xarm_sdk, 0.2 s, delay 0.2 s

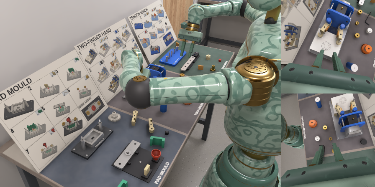R 436 -212 953, -1 46 -89, 100 1 -1, 30. L 543 73 899, 10 -48 -87, -98 -18 -1, 29. Base. Camera 70 906 1539, 40 -71 -58, -87 -49 0
right.set_servo_cartesian([436.2, -211.6, 953.0, -179.3, -27.3, 90.4])
right.set_gripper_position(229)
left.set_servo_cartesian([542.6, 73.0, 899.2, -179.5, -29.5, -79.6])
left.set_gripper_position(222)
base.move(0.0, 0.0, 0.0)

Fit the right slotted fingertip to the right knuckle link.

right.set_servo_cartesian([436.1, -211.6, 952.7, -179.3, -27.3, 90.4])
left.set_servo_cartesian([511.5, 161.5, 895.5, -179.8, -29.4, -72.4])
